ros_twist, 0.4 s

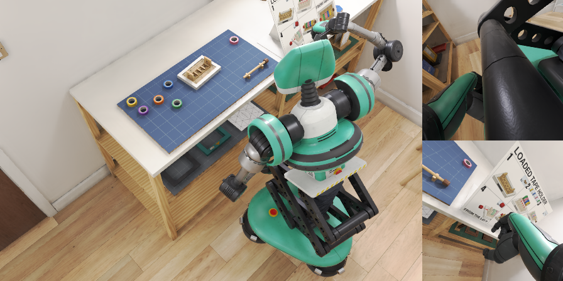R 434 -279 932, 0 -21 -98, 100 0 0, 28, tips 15 17 125, 15 76 125, 6 44 74, -10 40 66, -21 39 59. L 193 -6 275, -39 -3 -92, -17 99 4, 25, tips 15 -19 124, 16 -74 125, 6 -44 74, -10 -40 65, -21 -39 59. Base. Camera -451 776 2105, 49 -27 -83, -51 -86 -2

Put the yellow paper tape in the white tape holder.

right_twist: {linear: {x: 0.000, y: 0.000, z: 0.000}, angular: {x: 0.00, y: 0.00, z: 0.00}}
right_gripper: {position: 0.028}
right_thumb: {thumb_x: 0.000, thumb_y: 0.000, thumb_z: 0.000}
right_index: {index_x: 0.000, index_y: 0.000, index_z: 0.000}
right_middle: {middle_x: 0.000, middle_y: 0.000, middle_z: 0.000}
right_ring: {ring_x: 0.000, ring_y: 0.000, ring_z: 0.000}
right_little: {little_x: 0.000, little_y: 0.000, little_z: 0.000}
left_twist: {linear: {x: 0.000, y: 0.000, z: 0.000}, angular: {x: 0.00, y: 0.00, z: 0.00}}
left_gripper: {position: 0.017}
left_thumb: {thumb_x: -0.001, thumb_y: -0.008, thumb_z: 0.001}
left_index: {index_x: -0.002, index_y: 0.012, index_z: 0.001}
left_middle: {middle_x: 0.000, middle_y: 0.000, middle_z: 0.003}
left_ring: {ring_x: 0.000, ring_y: 0.000, ring_z: 0.003}
left_little: {little_x: -0.001, little_y: 0.000, little_z: 0.003}
cmd_vel: {linear: {x: 0.000, y: 0.000}, angular: {z: 0.000}}
